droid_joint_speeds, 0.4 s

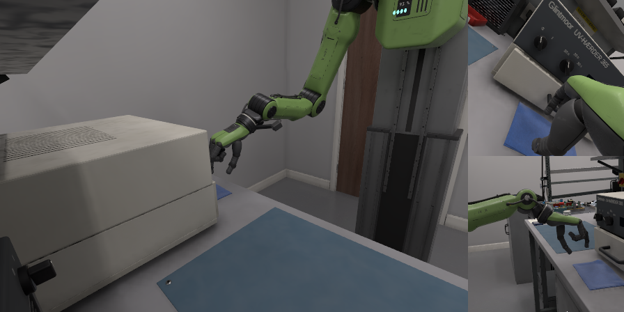R joints -1 20 101 -49 17, 533 -308 931, 26 -16 -95, 95 -14 28, 27, tips 15 18 124, 15 76 125, 6 44 74, -10 40 66. Torso joints 845. Camera 915 187 1182, -63 -71 -32, -73 68 -7

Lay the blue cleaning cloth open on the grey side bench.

[0.40, -0.22, -0.44, -0.33, -0.73, 0.72, 0.000, 0.000, 0.000, 0.000, 0.000, 0.000, 0.000, 0.000, 0.000, 0.000, 0.000, 0.000, 0.000]
